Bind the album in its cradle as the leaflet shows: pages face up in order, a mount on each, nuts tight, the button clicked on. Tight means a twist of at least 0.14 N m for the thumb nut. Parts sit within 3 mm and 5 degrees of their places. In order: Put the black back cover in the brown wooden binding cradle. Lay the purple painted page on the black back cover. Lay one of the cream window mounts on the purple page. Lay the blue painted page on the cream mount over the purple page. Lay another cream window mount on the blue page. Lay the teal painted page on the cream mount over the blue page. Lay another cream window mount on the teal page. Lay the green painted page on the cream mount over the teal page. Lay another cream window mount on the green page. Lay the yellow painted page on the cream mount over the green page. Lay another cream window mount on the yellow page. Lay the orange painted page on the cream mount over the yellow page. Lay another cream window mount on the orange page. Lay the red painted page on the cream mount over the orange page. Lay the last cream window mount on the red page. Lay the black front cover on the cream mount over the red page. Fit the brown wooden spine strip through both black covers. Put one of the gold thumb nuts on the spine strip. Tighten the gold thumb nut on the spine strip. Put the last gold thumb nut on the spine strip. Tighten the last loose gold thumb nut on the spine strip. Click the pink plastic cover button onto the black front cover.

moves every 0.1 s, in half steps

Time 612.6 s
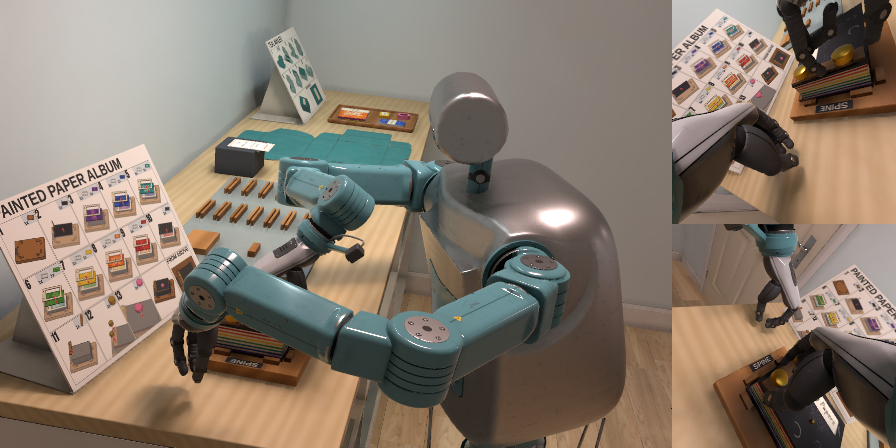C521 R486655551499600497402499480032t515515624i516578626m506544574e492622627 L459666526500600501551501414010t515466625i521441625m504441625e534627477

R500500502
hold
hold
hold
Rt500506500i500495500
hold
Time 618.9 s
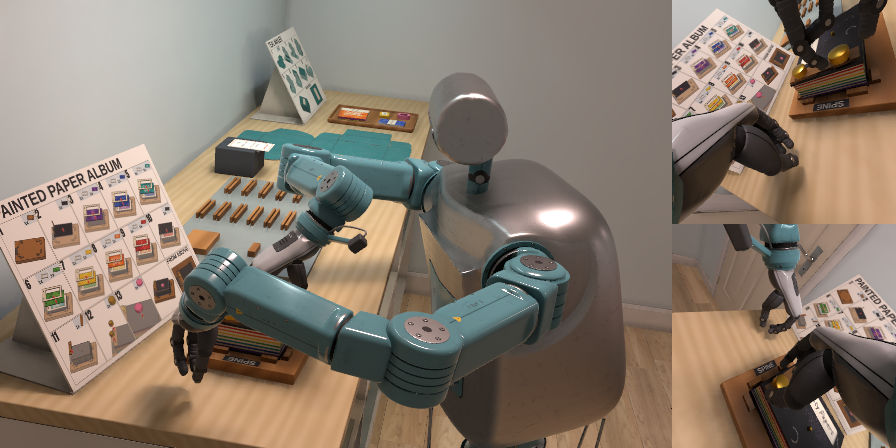C521 R486652550501600497404500471024t515520624i515574625m506543574e492617628 L459666526500600501551501414010t515466625i521441625m504441625e534627477

R500494504500470500500t500497500i500502500e494474532
R498498504500468500500
R498498504500468500500i500502500
R498498504500468500500
R498498504500468500500t500498500i500502500
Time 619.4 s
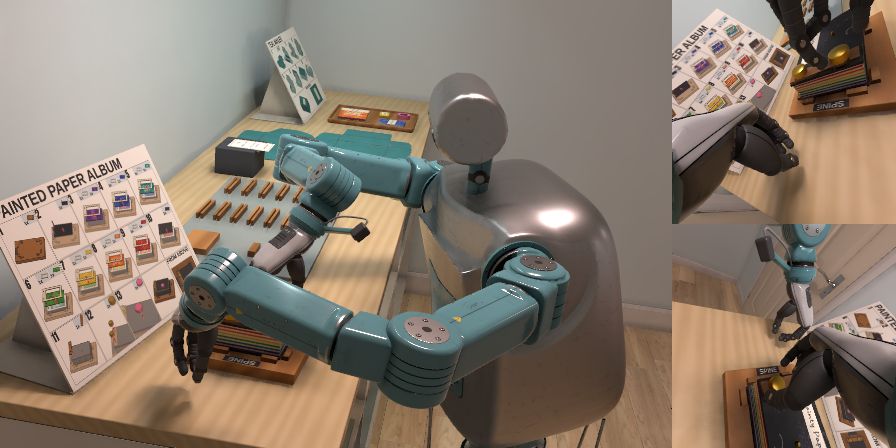C521 R486651551501600498417499444028t515517624i515576625m506543574e490615636 L459666526500600501551501414010t515466625i521441625m504441625e534627477

R498498504500468500500
R498498502500468500500t500497500i499502500e495504524
R498498502500470500500
R500498504500470500500t500498500i500503500
R498500504500468500500i500502500
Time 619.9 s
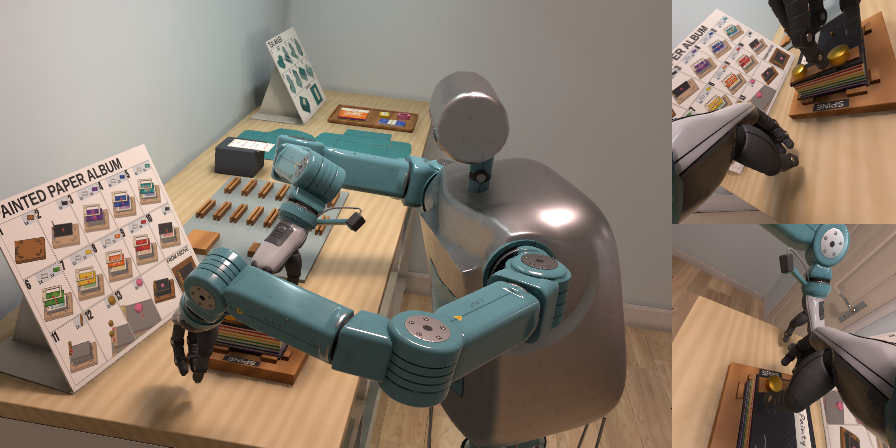C521 R485650552501600498437499422032t515514624i515579625m506543574e489617642 L459666526500600501551501414010t515466625i521441625m504441625e534627477

R498498504500468500500t500498500i500502500
R498498504500468500500
R498498504500468500500t500497500i500502500
R498498504502468500500
R498498504502468502500i500502500
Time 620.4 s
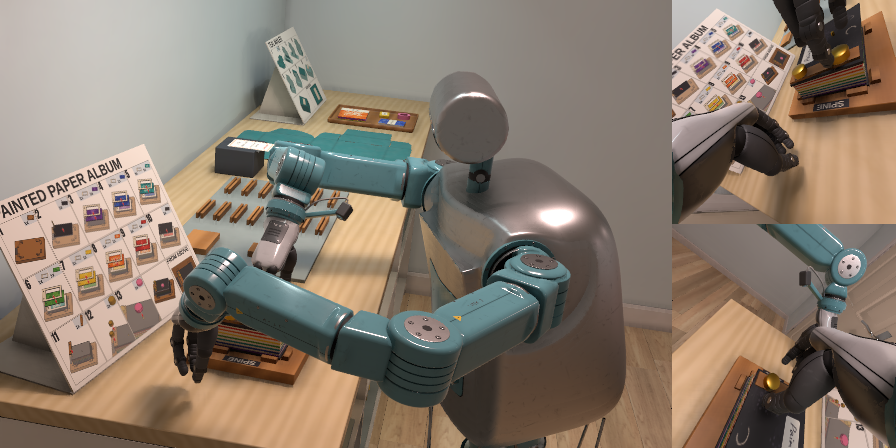C521 R485650553501600500463500407036t515512624i515582625m506543574e488620646 L459666526500600501551501414010t515466625i521441625m504441625e534627477

R498498502500468502500i500502500
R498498502500470500500t500498500i500502500
R500498504500472500500
R500498502500476500500i500501500
R500498502500482500500
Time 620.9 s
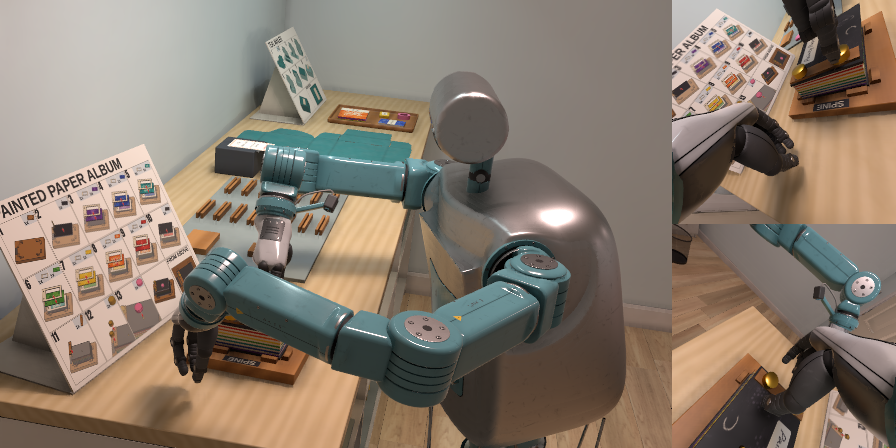C521 R484649553501600500488500401039t515510624i515584625m506543574e488623646 L459666526500600501551501414010t515466625i521441625m504441625e534627477

R500500500500488500500
R500500500500494500500
hold
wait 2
Rt500497501i501504501m500500504
Rt500491501i504510501m499505522
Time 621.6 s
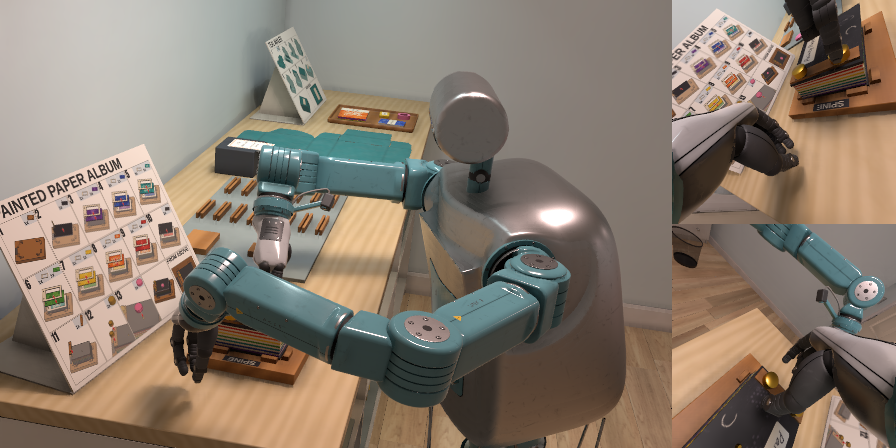C521 R485649553501600500492500400040t515509624i515585625m506543575e488624646 L459666526500600501551501414010t515466625i521441625m504441625e534627477

Rt500484500i505517500m498528544
Rt501482499i506517499m499552545
Rt501486498i506512498m499553528
Rm502539509
Rm502519500
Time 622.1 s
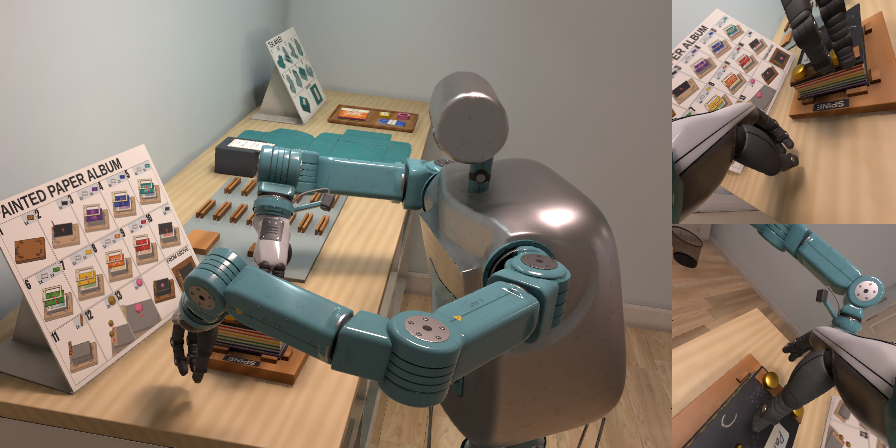C521 R485649553501600500492500400096t515488623i523603625m505601626e488624646 L459666526500600501551501414010t515466625i521441625m504441625e534627477

hold
Rt500503501i500499500m501497500
R500502500t500505501i500497500
R500506500t500507501i500495500m500492500
R500508502t500511501i500493499m500490500
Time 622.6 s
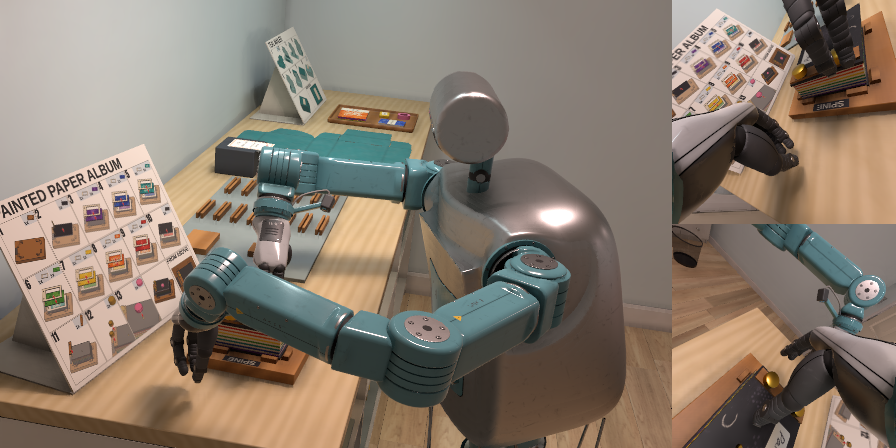C521 R485650553501600500492500400088t516494624i523595627m506599625e488624646 L459666526500600501551501414010t515466625i521441625m504441625e534627477

R500510502t499513500m500489500
R500510500t499512500m500488500
R500512500t500511500i501495499m500488500
R500512500t500512500i501490500m500488500
R500510500t500511500i500489500m500488500
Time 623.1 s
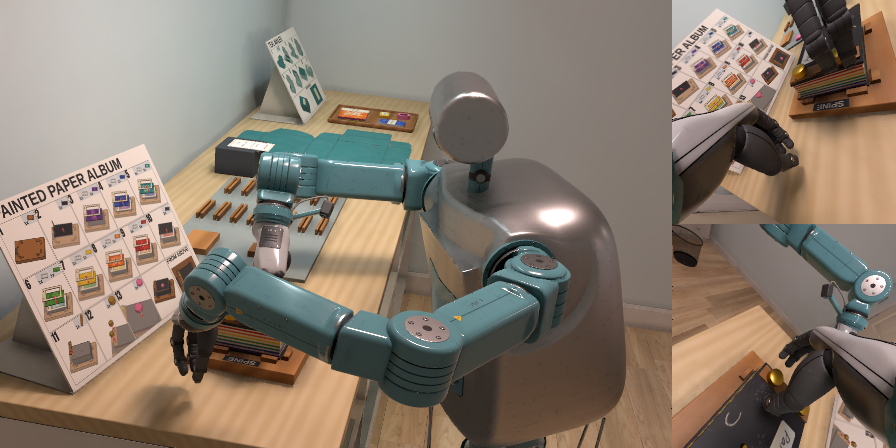C521 R484653554501600500492500400056t515512625i524585626m506580626e488626647 L459666526500600501551501414010t515466625i521441625m504441625e534627477

R500508500t500510500i500490500m500495500
R498508500t500509500i500489500m500495500
R498506500t500502500i500495500m500495500e500496502
R500504500t500503500i500494500
Ri500498500m500499500
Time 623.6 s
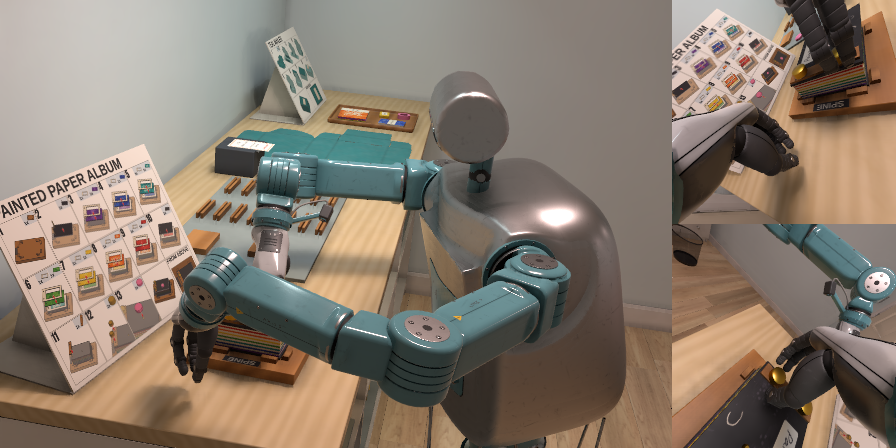C521 R484654554501600500492500400037t515520625i524573626m506572625e488626647 L459666526500600501551501414010t515466625i521441625m504441625e534627477

Rt501508499i500495499m500497499
Rt500501500i500498500m500499500
Ri500499500
Ri500501500m500501500
Rt500499500
Rt500502500i500498500m500498500
R500502500t500505499i500497500m500497500
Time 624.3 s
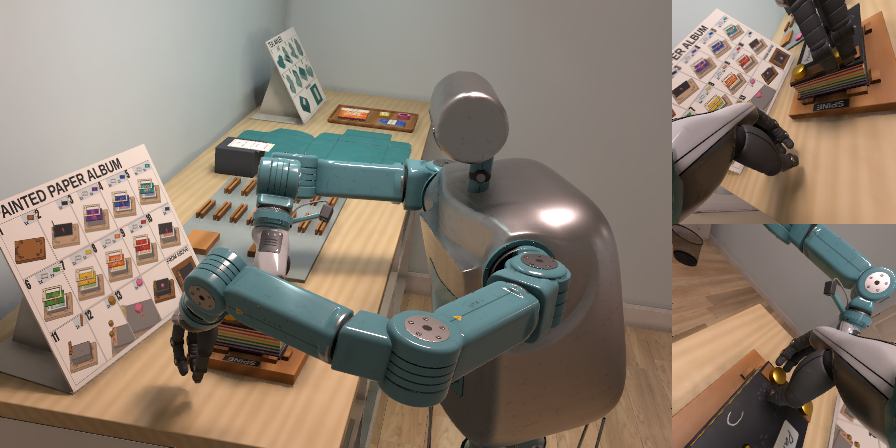C521 R484654554501600500492500400034t515522624i524571625m506571625e488626647 L459666526500600501551501414010t515466625i521441625m504441625e534627477

Rt500502500i500498500m500498500
Rt500505499i500498499m500498499
Rt500499500i500501500m501500500
Rt500499500i500501500m500500501
Rm500501501
Rt500501500i500498500m500498500
Rt500504500i500496500m500494499
Ri500496500
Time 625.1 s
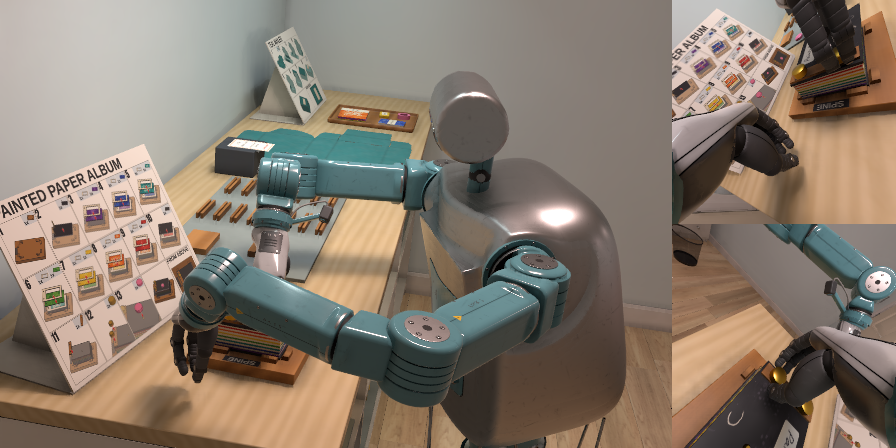C521 R484655554501600500492500400025t515527624i524567625m507566625e487626647 L459666526500600501551501414010t515466625i521441625m504441625e534627477

Rt500503500i500496500m500498500
Rt500503500i500495500m500501500
Rt500503500i500501500
Ri500501500
Rt500504499i499496499m500496499
Rt501515495i498488497m499490496
Rt502521492i498485496m499487495
